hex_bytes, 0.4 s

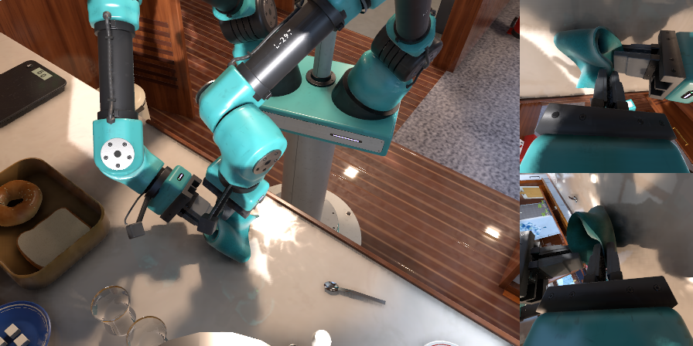R -93 666 466, 78 53 -33, -55 83 3, 6. L -53 626 462, -24 97 10, -78 -25 57, 5. Camera 714, 1 76 66, 100 -1 0

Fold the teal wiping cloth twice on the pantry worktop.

83F8D07AE7CA7FF7EEEC188A8978938008007FFF79
